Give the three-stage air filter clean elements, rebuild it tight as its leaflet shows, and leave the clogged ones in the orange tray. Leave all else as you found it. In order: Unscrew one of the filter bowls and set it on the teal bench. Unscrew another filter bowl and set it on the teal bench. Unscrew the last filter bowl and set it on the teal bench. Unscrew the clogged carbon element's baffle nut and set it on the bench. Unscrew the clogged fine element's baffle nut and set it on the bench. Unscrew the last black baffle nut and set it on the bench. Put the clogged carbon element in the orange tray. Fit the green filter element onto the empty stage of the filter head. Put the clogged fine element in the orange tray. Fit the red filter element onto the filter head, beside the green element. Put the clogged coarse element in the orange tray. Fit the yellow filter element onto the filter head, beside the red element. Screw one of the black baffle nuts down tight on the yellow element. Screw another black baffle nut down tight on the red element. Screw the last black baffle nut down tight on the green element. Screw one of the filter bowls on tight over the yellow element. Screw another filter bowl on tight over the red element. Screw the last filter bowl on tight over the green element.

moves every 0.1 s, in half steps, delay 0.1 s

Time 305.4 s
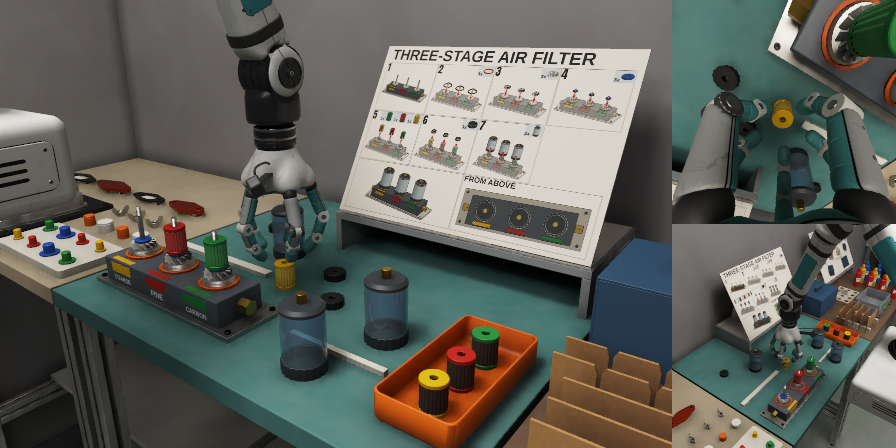C519 R472580456500600500458500591058t500463646i535488647m522530647r478530646l465489647e439427420

hold
hold
R500514498t500502500i497501500m497497500r502498500l503501500
R500528498t500506500i493502500m495494500r504495500l507502500
R502532499t500509500i491503500m494492500r505492500l510503500
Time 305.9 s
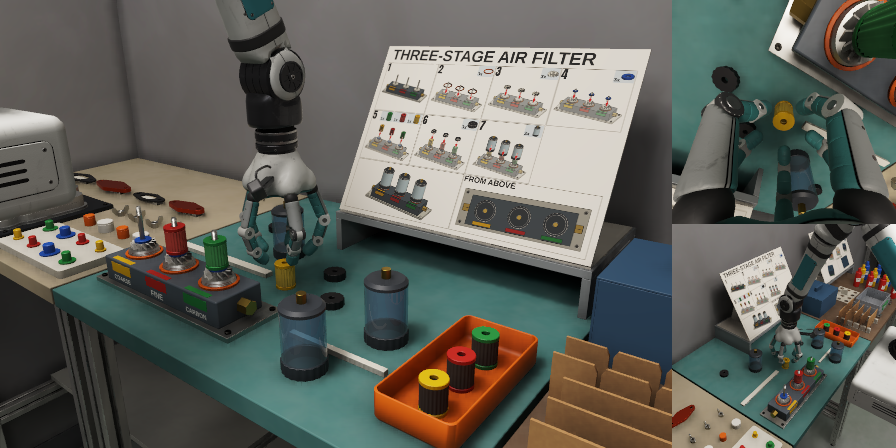C519 R472582456500600500458500591055t500465646i534489647m521529647r479529646l466489647e440428421

R501528496t500511501i489504500m493491500r506491501l511504500
R499518496t500511501i489504500m493490500r507491501l511504500
R499506498t500511500i489504500m495493500r507491500
Rt500504498i494502497m496494497r504494497l507502497
Rt500507496i489503494m493489494r507491494l512504494
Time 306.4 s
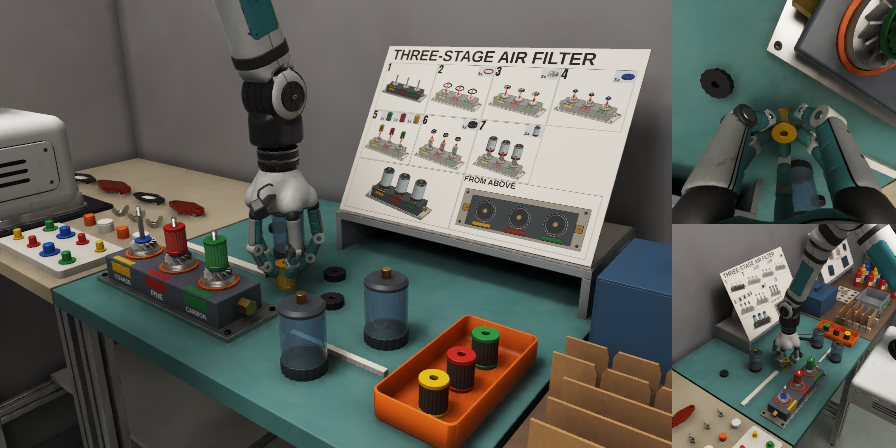C519 R472587456500600500458500591027t500479648i520494648m513518648r487518648l479494647e443432424

Rt500511493i484505490m489485490r510486490l517505490
hold
R500498498r509488492
R500492498i485505492
R499480498
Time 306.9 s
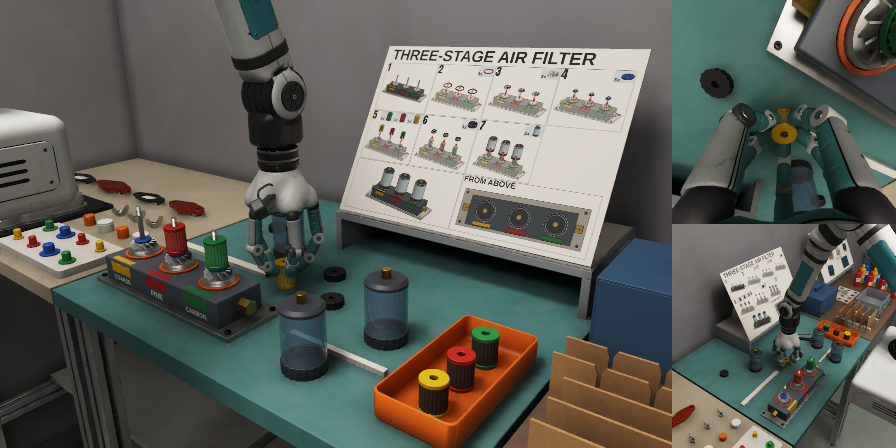C519 R472587456500600500458500591024t500480646i519494646m512516646r488516646l481494646e443432424

R488454499
R470428503
R443416507
R417416511
R400424515
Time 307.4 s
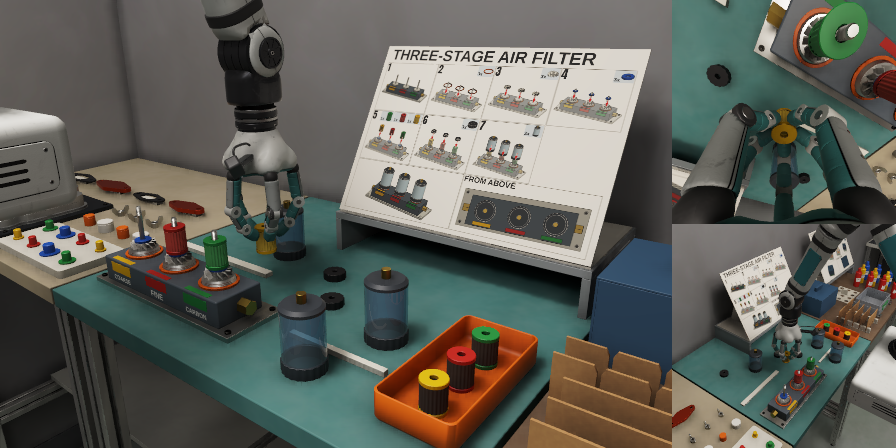C519 R463571457500600500458500591024t500480646i519494646m512516646r488516646l481494646e433422418

R393434517
R389442516
R387448516
R389454516
R396466514
